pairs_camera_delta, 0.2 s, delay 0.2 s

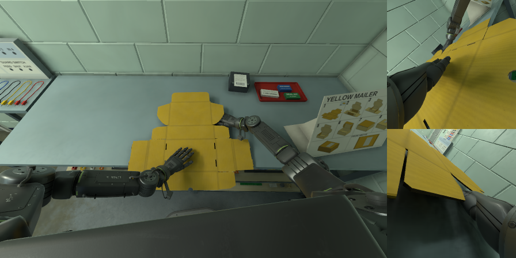R 162 -12 838, -26 36 90, -74 -67 5, 23, tips 47 87 62, 22 118 85, 4 129 86, -15 122 82, -33 103 72. L -55 175 675, 20 32 92, -60 78 -14, 25, tips 46 -87 63, 22 -120 81, 3 -129 85, -15 -122 82, -34 -104 71. Base. Head -7 56. Camera 1458, 0 -55 -83

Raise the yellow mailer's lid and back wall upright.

R: position x=+0 y=+0 z=+0 thumb thumb_x=+0 thumb_y=+0 thumb_z=+0 index index_x=+0 index_y=+2 index_z=-3 middle middle_x=+0 middle_y=+0 middle_z=+0 ring ring_x=+0 ring_y=+0 ring_z=+0 little little_x=+0 little_y=+0 little_z=+0 | L: position x=+27 y=-18 z=+44 rotation rx=+3.7 ry=+3.6 rz=-0.1 grip=+1 thumb thumb_x=+1 thumb_y=+0 thumb_z=-1 index index_x=+0 index_y=+0 index_z=+1 middle middle_x=+0 middle_y=+0 middle_z=+0 ring ring_x=+0 ring_y=+0 ring_z=+0 little little_x=+0 little_y=+0 little_z=+0
